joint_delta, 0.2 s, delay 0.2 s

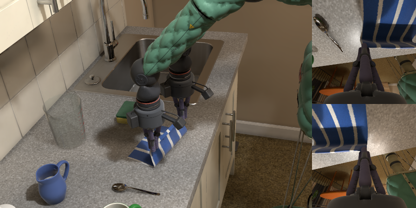R joints -38 74 11 55 -20 54 36, 518 256 77, 0 0 -100, 27 -96 0, 4. L joints 25 42 11 79 -28 42 11, 560 418 77, 0 0 -100, 27 -96 0, 4. Torso joints 394. Camera 203 1252 831, 31 -77 -56, -94 -32 -8

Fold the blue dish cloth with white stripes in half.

R550625441362498556428498 L477624470366519542501496
